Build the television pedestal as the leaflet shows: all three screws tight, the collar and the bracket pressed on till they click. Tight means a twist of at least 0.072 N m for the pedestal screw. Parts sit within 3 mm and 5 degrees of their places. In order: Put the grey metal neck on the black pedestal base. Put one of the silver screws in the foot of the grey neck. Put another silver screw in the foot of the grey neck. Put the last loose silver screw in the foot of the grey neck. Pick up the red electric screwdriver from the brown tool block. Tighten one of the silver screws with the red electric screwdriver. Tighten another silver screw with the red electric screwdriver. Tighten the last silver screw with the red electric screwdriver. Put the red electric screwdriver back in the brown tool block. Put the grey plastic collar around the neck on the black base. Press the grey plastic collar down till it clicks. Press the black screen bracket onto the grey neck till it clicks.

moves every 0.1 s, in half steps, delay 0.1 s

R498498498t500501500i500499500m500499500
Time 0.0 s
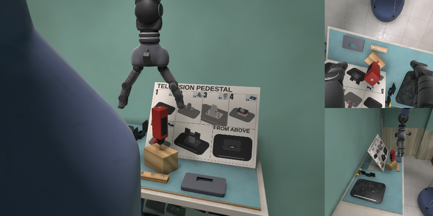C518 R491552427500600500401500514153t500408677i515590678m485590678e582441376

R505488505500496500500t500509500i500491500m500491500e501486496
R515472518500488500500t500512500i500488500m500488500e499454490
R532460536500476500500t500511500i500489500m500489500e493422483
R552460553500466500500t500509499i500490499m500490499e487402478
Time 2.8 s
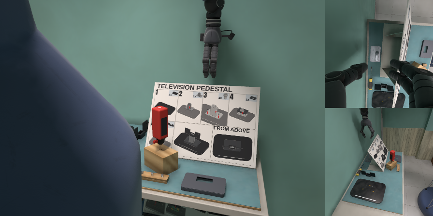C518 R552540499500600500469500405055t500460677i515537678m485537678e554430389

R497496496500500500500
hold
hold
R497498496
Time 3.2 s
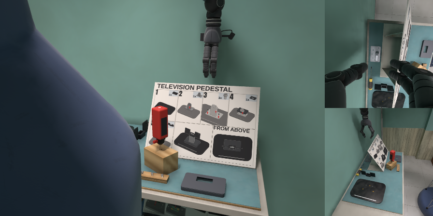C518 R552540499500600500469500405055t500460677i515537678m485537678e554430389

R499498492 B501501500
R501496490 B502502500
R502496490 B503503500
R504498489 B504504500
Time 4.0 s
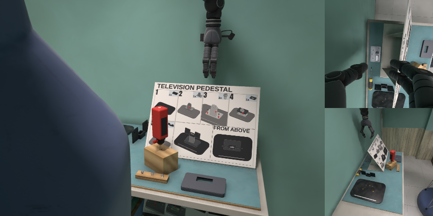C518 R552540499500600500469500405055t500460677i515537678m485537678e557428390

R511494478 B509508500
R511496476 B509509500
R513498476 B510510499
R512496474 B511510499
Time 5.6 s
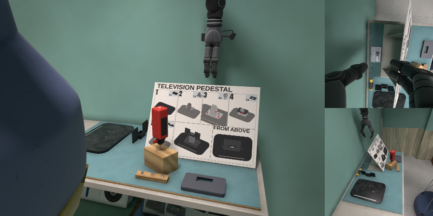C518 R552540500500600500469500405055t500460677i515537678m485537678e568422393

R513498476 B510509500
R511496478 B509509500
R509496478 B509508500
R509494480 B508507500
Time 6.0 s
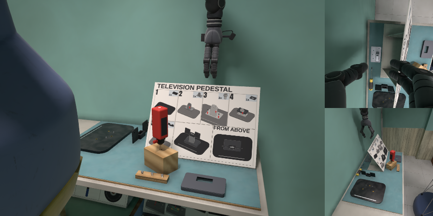C518 R552540500500600500469500405055t500460677i515537678m485537678e569422394

R509496482 B507507500
R508496485 B506506500
R504496487 B506504500
R502498490 B505503500
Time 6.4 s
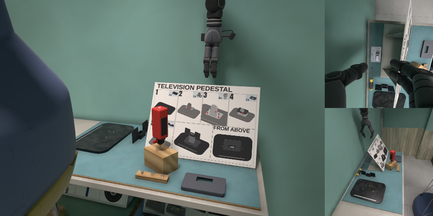C518 R552540500500600500469500405055t500460677i515537678m485537678e570421395

R503498491 B503503500
R501498492
B501501500
hold
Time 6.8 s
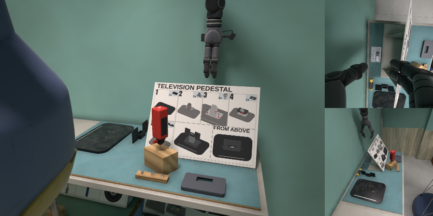C518 R552540500500600500469500405055t500460677i515537678m485537678e570421395

hold
R482504517t500502500i500498500m500498500
R469514533t500505500i500495500m500495500
R463540534t500505500
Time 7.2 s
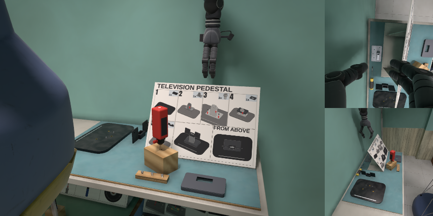C518 R549542504500600500469500405052t500462677i515536678m485536678e566423399

R469566525t500505500i500495500m500495500e480560539
R481580509t500501500i500499500m500499500e500578526
R491586497t500508498i500495499m500495499
R497590492t500503500i500498500m500498500
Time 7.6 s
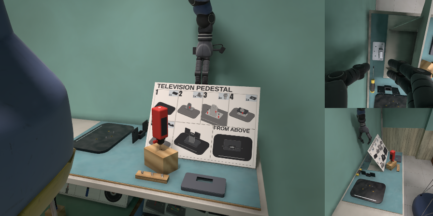C518 R545559507500600499469499405043t500467677i515532678m485532678e565436405

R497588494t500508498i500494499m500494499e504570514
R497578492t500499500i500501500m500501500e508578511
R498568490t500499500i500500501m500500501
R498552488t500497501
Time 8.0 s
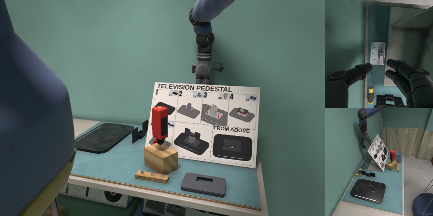C518 R545577506500600499469499405036t500471676i515529678m485529678e566449406

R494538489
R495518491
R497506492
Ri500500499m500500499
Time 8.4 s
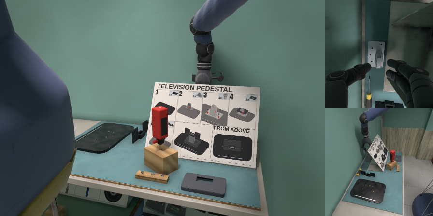C518 R545583505500600500469500405038t500469676i515529679m485529679e567452406

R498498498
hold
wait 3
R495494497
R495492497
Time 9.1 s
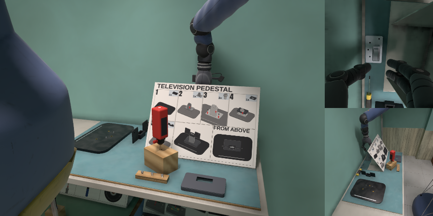C518 R545583505500600500469500405038t500469676i515529678m485529678e568452406

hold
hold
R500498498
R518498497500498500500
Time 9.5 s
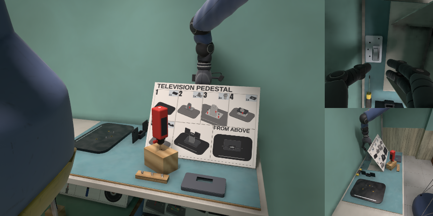C518 R545583504500600500469500405038t500469676i515529678m485529678e568452406

R536504499500496500500
R536522497
R522542497500498500500
R510556499
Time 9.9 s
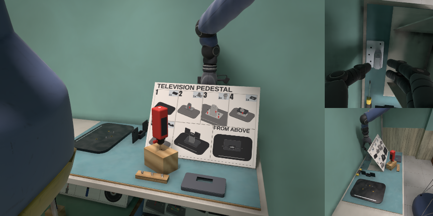C518 R552588504499600500471499404038t500469676i515529678m485529678e568456406

R502562500
R500554498
R497540496
R500518498
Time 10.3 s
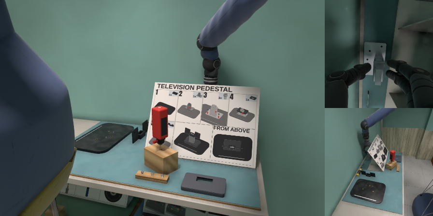C518 R553600505500600499471499404038t500469676i515529678m485529678e567463407

hold
hold
hold
R496498499t500504500i500497500m500497500
Rt500511500i500489500m500489500
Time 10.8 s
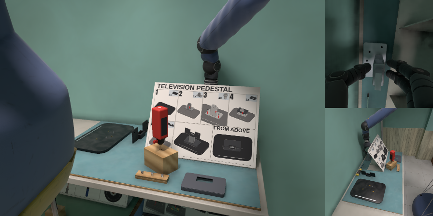C518 R553601505500600500471500404038t500469676i515529678m485529678e567464407

R498498498t500511500
Rt500511500i500489500m500489500
Rt500504498i500498499m500498499
R497494496t500512494i500492496m500492496
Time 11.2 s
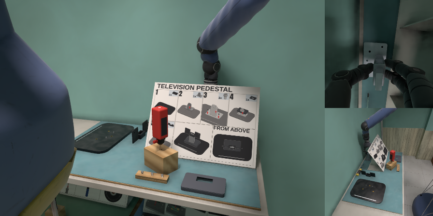C518 R553601505500600500471500404020t500478677i515521679m485521679e567464407

R497482496t500521489i500485493m500485493e495490507
R495464497t500522489i500484493m500484493e498482502
R495456497t500523490i500482493m500482493
R495460497
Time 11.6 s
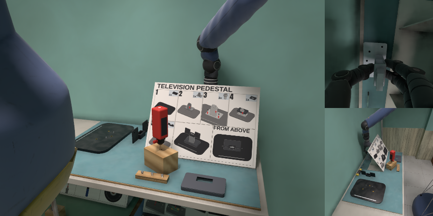C518 R553597504500600500471500404018t500480675i515521677m485521677e568460406

R496474499t500522491
hold
hold
hold
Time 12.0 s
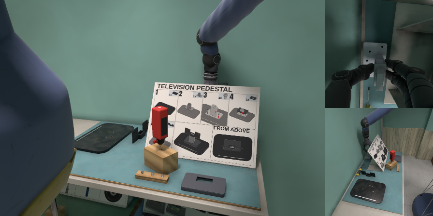C518 R552594504500600500471500404018t500480675i515520677m485520677e568459406

R477480506
R453466513
R430452521500502500500
R417448525
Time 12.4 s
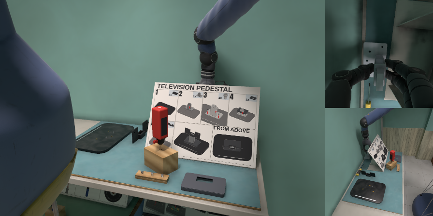C518 R546590507500600500471500404018t500480676i515520677m485520677e564456409

R405452527500502500500
R399464527500502500500e440494542
R395474528500504498500e430494545
R389476529500504500500
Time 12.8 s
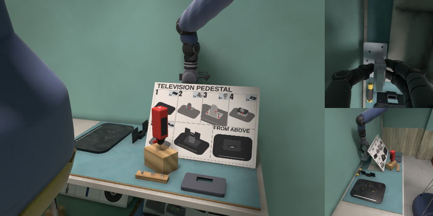C518 R526581513500600500469500405018t500480676i515520677m485520677e553453416

R385480530500504500500
R389484531500504500500
R389488527500508500500
R390490523500514500500
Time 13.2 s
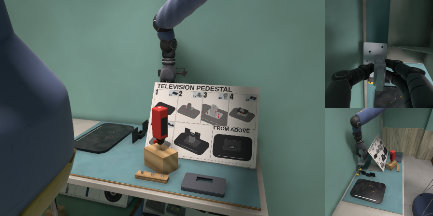C518 R502578520500600499465499406018t500480676i515520677m485520677e537454425

R393496514502524500500
R396500506502538500500e430526529
R400504491500554500500e445530523
R397506475500566500500e458534516
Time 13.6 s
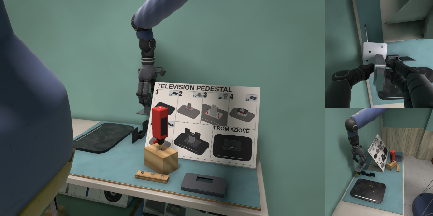C518 R479579523500600500445500417018t500480676i515520677m485520677e525458431

R406512466500572500500
R405514464498576502500
R410514465498578502500
R410512467498576500500
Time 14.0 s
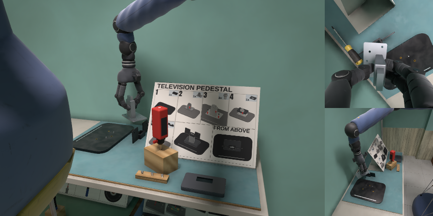C518 R458582516499600499409499458018t500480676i515520677m485520677e520466432

R408508465498576500500
R410508465500576502500e463534512
R423518469500568502500e463516510
R435528473500556502500e459504512
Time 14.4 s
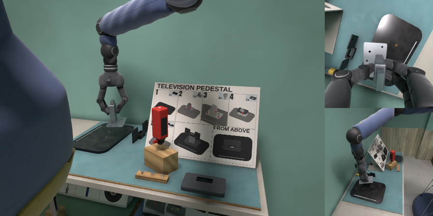C518 R439585510498600500401498514018t500480676i515520677m485520677e512473434

R459538486500536500500e461496508
R479542495500516500500e467502507
R492524499e479498505
R498510498500500502500e488492504
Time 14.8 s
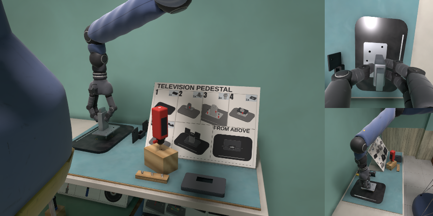C518 R432594507498600500407499536018t500480676i515520677m485520677e506471436

R500498498
hold
hold
hold
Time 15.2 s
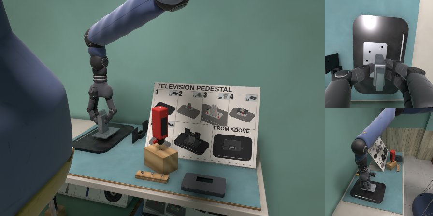C518 R432595507498600500407498536018t500480676i515520677m485520677e506470436

R498502500
R498508502502500498500
R498508502
R498506500
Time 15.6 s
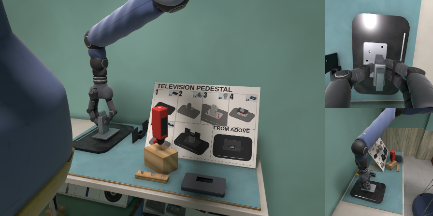C518 R432597508498600500407498536018t500480676i515520677m485520677e505471436

R498508498
R498508498
hold
R500500498
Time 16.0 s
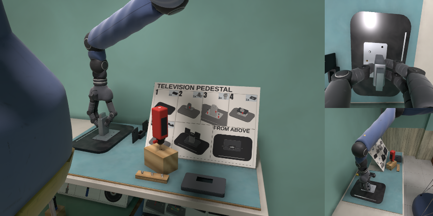C518 R432599508498600500407498536018t500480676i515520677m485520677e505472436

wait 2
Rt500514495i500488496m500488496
Rt500497504i500506504m500506504
Rt500464509i500537507m500537507
Rt500436503i500557504m500558504
Rt500439498i500558498m500558498
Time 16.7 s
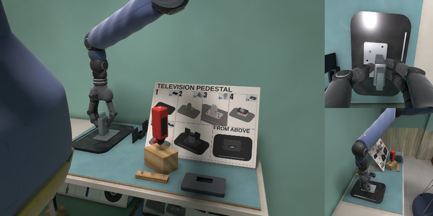C518 R432599508498600500407498536054t500462683i515539684m485539684e505473436

Ri500533495m500533495
Rt500483495i500520495m500519495
Rt500492497
R498498498t500494498i500506498
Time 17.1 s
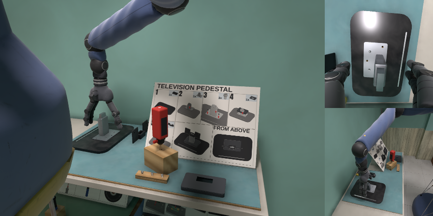C518 R432599508498600500407498536153t500411678i515587680m485586680e505473436

R497490490500502500500t500506499i500492499m500493499
R495472479t500511499i500488499m500489499
R491470455500504500500t500511499i500490499
R486488423500508500500t500510499i500490499m500491499
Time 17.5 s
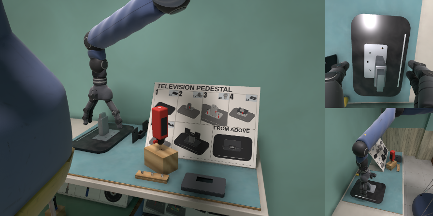C518 R431596505498600501407498537140t500417677i515580679m485580679e509470435

R485506399500510500500t500508500i500489500m500489500e543510489
R488508397500512500500t500507500i500488500m500488500e545512487
R501506399498512500500t500506500i500488500m500488500e550516484
R515510397498512500500t500506500i500488500m500488500e556520481
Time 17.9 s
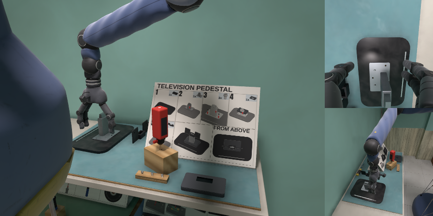C518 R429596485498600502410498544118t500427677i515567678m485568678e520472432

R536512402498514500500t500507500i500488500m500488500e567516476
R553512411498514500500t500508500i500488500m500488500e576512470
R567510419498514500500t500509500i500488499m500488500
R571506424498514500500t500509500i500488494m500488495
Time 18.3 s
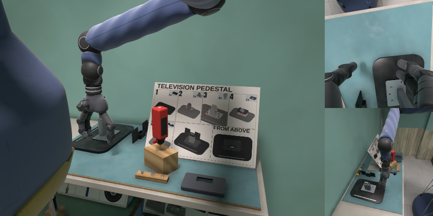C518 R439599464498600502415497553096t500435677i515553678m485554678e537475426

R570504427498514500500t500509500i500488489m500488490
R568504427498512500500t500510500i500487484m500487484e573506459
R570508427498512498500t500509500i500489488m500489487e576506454
R573510424498514498500t500511493i500489492m500489491e581510447
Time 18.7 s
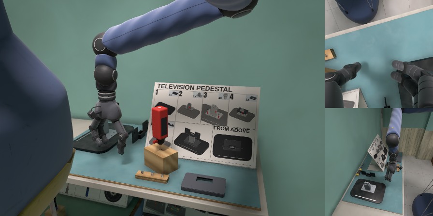C518 R454601448498600502421497562067t500447677i515536665m485537666e554476416

R576510426498514500500t500512488i500490498m500490497e578508444
R576508428500514500500t500512485i500488499m500490499e578506440
R574510426500514500500t500513488i500489500m500488500e575508436
R566512427498512500500t500510493i500495500m500495500
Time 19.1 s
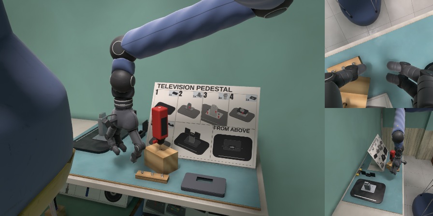C518 R471603433498600503428497570040t500462664i515523660m485525660e571477403

R548520444498508498500t500508497i500496500m500495500
R528530469500506498500t500505499m500497500
R511530490t500505500
R501516496t500507500
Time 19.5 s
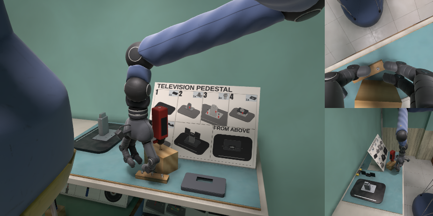C518 R481609423498600503433497574024t500472659i515518660m485518660e578482396

R498502498t500506500
R496498499500500500500t500506500
Rt500501499i500499499m500499499
Rt500503498i500497499m500497499
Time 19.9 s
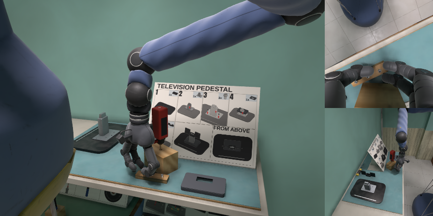C518 R481610423498600502433497574017t500479659i515518660m485517660e578482396

Rt500501500i500499500m500499500
Rt500503499i500498499m500498499
Rt500501501i500501501m500502501
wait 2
R496500503i500501500m500501500
R495504505
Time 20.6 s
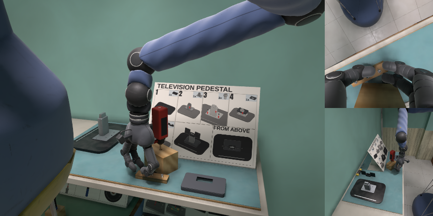C518 R481610423498600502433497574014t500481658i515517660m485517660e578482396

R494510503
R496512499
R498510498
R498506498
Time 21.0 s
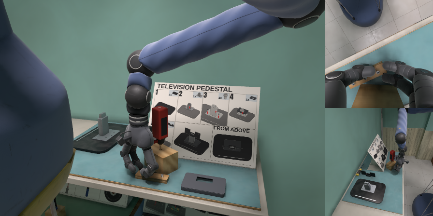C518 R480613424498600502433497574014t500481659i515517660m485517660e577484397

hold
hold
R498500498
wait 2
R498500498500502500500t500500501
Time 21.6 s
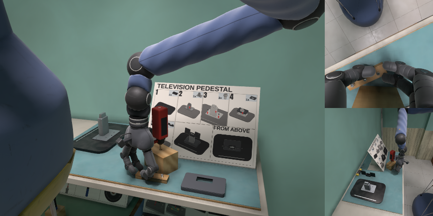C518 R480614424498600502433497574014t500481658i515517660m485517660e577484397

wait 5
Rt500499502
hold
hold
hold
hold
R498502500
hold
Rt500498501
hold
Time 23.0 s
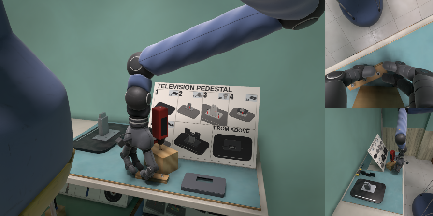C518 R480614424498600502433498575014t500481658i515517660m485517660e577484397

hold
Rt500499502
R500502498
R500502498500498500500
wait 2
Rt500503501i500496500m500496500
Rt500504501i500495500m500495500
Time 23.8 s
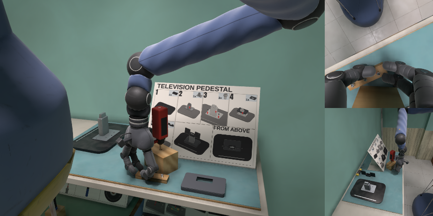C518 R480614423498600501433498574013t500482658i515517660m485517660e577485397

hold
R498498500t500503500i500495500m500495500
R498492500t500503500i500495500m500495500
R498488498t500503500i500495500m500495500
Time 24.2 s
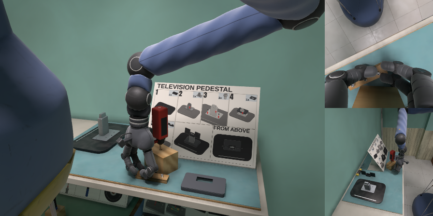C518 R480613424498600502433498574003t500486658i515512660m485512660e577484397

R497486496t500504500i500496500m500496500e506488497
R497488496t500504500m500497500
R498492498t500500499i500500499m500499499
R498494498t500501498i500499499m500498498
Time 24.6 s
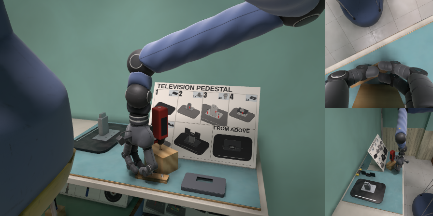C518 R480611424498600502433497574000t500489659i515507660m485509661e577482397

hold
Rt500503499i500498500m500496499
hold
R498498498
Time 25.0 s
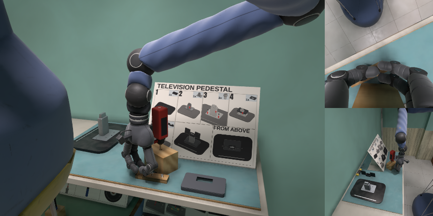C518 R480611424498600502433497574000t500489658i515506659m485508660e577482397

hold
hold
R498500498
hold
hold
